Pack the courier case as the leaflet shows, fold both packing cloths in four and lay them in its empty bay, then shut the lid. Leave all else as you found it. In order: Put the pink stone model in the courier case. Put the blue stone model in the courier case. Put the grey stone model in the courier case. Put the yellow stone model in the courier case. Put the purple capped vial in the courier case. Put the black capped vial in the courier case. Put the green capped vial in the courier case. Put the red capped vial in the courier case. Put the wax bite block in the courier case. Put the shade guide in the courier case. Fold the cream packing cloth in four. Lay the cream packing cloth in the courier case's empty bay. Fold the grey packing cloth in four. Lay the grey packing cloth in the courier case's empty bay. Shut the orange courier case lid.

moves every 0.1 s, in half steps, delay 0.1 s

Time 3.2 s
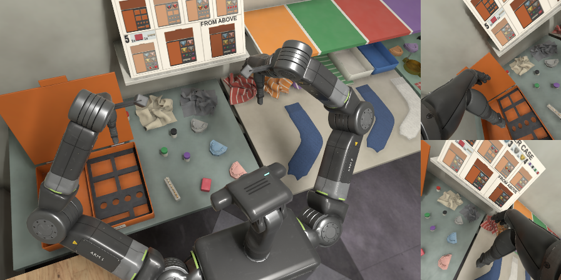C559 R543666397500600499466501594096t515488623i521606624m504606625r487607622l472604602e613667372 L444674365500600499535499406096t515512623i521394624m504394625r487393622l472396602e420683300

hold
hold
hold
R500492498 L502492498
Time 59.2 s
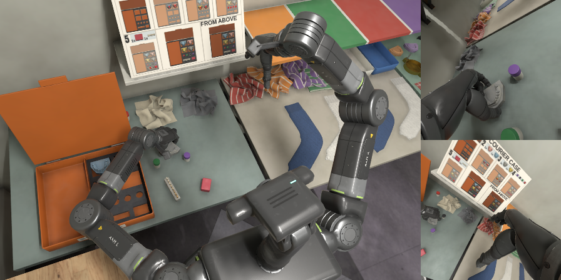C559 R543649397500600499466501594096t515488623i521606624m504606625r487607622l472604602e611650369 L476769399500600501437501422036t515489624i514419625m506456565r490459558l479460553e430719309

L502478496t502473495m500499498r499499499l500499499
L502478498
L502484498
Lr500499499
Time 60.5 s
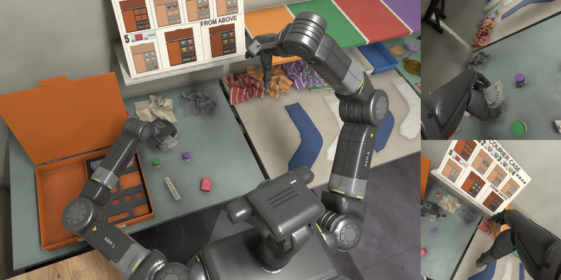C559 R543649397500600499466501594096t515488623i521606624m504606625r487607622l472604602e611650369 L474753397500600501439501421036t515489624i514419625m506455563r490458556l478458551e427712308

L464486462500466500500e469484454
L465494458500464500500e469490448
L465498458500466500500e473494450
L465498458500466500500
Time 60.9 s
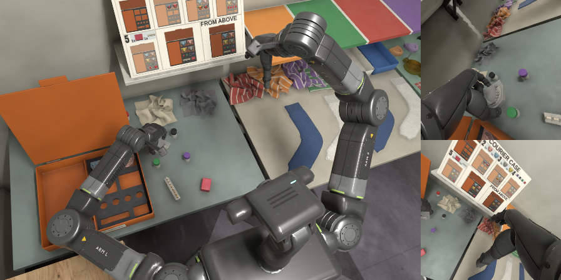C559 R543649397500600499466501594096t515488623i521606624m504606625r487607622l472604602e612650369 L466750390500600502459502409036t515489624i514419625m506455563r490458556l478458551e420709298

L463496457500464500500
L465496458500464500500
L465496458500466500500
L463496457500466500500
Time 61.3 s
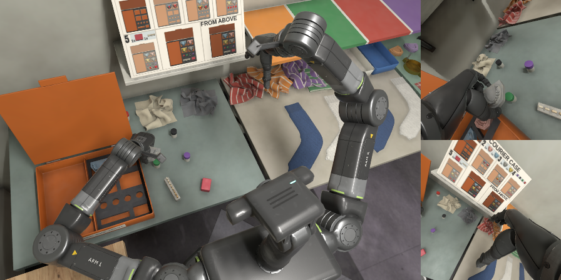C559 R543649397500600499466501594096t515488623i521606624m504606625r487607622l472604602e611650369 L459750381500600502484502401036t515489624i514419625m506455563r490458556l478458551e416708288

L463496457498464500500
L463498457498464500500t500473495l500500499
L463498457500466500500
L466502462500466500500
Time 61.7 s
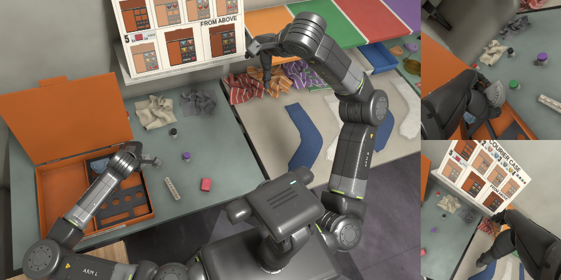C559 R543648397500600499466501594096t515488623i521606624m504606625r487607622l472604602e611650369 L450750372500600502510502401036t515489624i514419625m506455563r490458556l478458551e413707278

L470508468500468500500
L478516476500478502500
L483522483498488502500
L491528489498496500500
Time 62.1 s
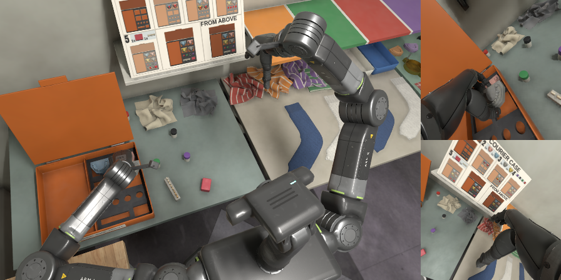C559 R543648397500600499466501594096t515488623i521606624m504606625r487607622l472604602e611650369 L443752366499600502532502405036t514489624i515419625m506455563r490458556l478458551e412707272

L492532493500498500500
L496534494500498500500
L496528494t503473495r500499500e500502496
L498516496500498500500
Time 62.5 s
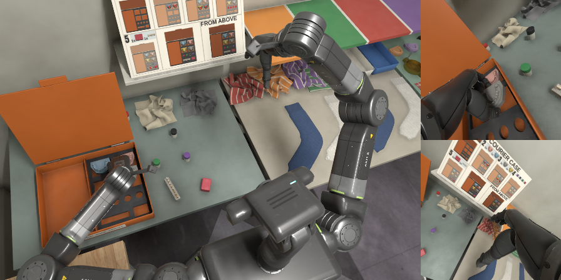C559 R543649397501600499466501594096t515488623i521606624m504606625r487607622l472604602e611650369 L441759364499600501534502406036t514489624i515419625m506455563r490458556l478458551e412709270

hold
hold
L504498498
hold
